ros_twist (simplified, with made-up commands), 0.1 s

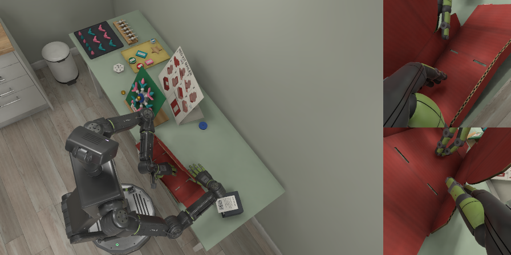R 537 -104 866, 19 15 -97, -40 92 7, 30, tips 57 103 75, 27 143 98, 4 154 102, -18 145 97, -40 123 85. L 344 -10 883, 0 0 -100, -100 9 0, 96, tips 16 10 123, 21 -105 125, 4 -106 125, -12 -107 122, -28 -103 103. Base. Camera 159 -472 2444, 25 40 -88, 92 -37 10

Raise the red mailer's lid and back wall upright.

right_twist: {linear: {x: 0.000, y: 0.000, z: 0.000}, angular: {x: 0.00, y: 0.00, z: 0.00}}
right_gripper: {position: 0.030}
right_thumb: {thumb_x: 0.000, thumb_y: 0.000, thumb_z: 0.000}
right_index: {index_x: 0.000, index_y: 0.000, index_z: 0.000}
right_middle: {middle_x: 0.000, middle_y: 0.000, middle_z: 0.000}
right_ring: {ring_x: 0.000, ring_y: 0.000, ring_z: 0.000}
right_little: {little_x: 0.000, little_y: 0.000, little_z: 0.000}
left_twist: {linear: {x: 0.000, y: 0.000, z: 0.000}, angular: {x: 0.00, y: 0.00, z: 0.00}}
left_gripper: {position: 0.096}
left_thumb: {thumb_x: 0.000, thumb_y: 0.000, thumb_z: 0.000}
left_index: {index_x: 0.000, index_y: 0.000, index_z: 0.000}
left_middle: {middle_x: 0.000, middle_y: 0.000, middle_z: 0.000}
left_ring: {ring_x: 0.000, ring_y: 0.000, ring_z: 0.000}
left_little: {little_x: 0.000, little_y: 0.000, little_z: 0.000}
cmd_vel: {linear: {x: 0.000, y: 0.000}, angular: {z: 0.00}}
